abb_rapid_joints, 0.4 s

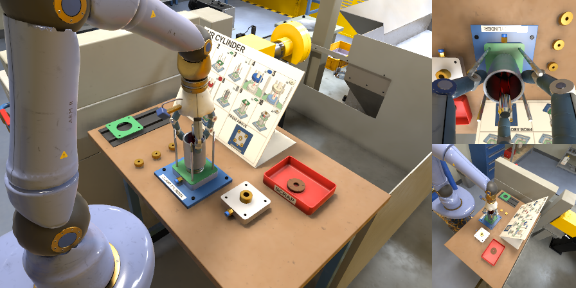R joints 2 10 13 114 -3 56 -43, 437 60 138, 1 0 -100, 59 81 0, 52, tips 0 -37 147, 32 19 147, -25 15 147. Torso joints 503. Base. Camera 1 -407 646, 57 52 -64, 69 -72 3
MoveAbsJ [2.5,9.7,12.6,114.5,-2.5,55.7,-42.7], vmax, fine, tool0;
g_MoveTo 52.1;
Set_thumb [0.0,-36.8,147.3];
Set_index [31.5,19.0,147.0];
Set_middle [-24.6,14.5,147.1];
Set_torso [503.4];
Set_base [0.0,0.0,0.0];

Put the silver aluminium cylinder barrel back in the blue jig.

MoveAbsJ [2.4,9.9,12.6,114.5,-2.6,55.5,-42.6], vmax, fine, tool0;
g_MoveTo 37.6;
Set_thumb [0.0,-29.2,145.8];
Set_index [25.1,16.2,145.7];
Set_middle [-14.8,6.5,143.2];
